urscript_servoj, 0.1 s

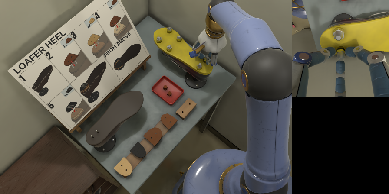R joints 23 25 -18 101 9 56 -8, 426 -273 161, 0 0 -100, 81 -59 0, 22, tips 0 -19 147, 16 10 147, -16 9 147. Torso joints 512. Base. Camera 206 227 1008, 30 -26 -92, -74 -68 -5
servoj([0.4012, 0.4311, -0.3075, 1.7548, 0.1581, 0.9799, -0.1406])
rq_move(215)
set_thumb([0.000, -0.019, 0.147])
set_index([0.016, 0.010, 0.147])
set_middle([-0.016, 0.009, 0.147])
set_torso([0.512])
set_base([0.000, 0.000, 0.0000])

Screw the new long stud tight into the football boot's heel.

servoj([0.4752, 0.4265, -0.2119, 1.7537, 0.1094, 0.9751, -0.5538])
set_index([0.017, 0.010, 0.147])
set_middle([-0.016, 0.010, 0.147])
set_base([0.000, 0.000, -0.0002])
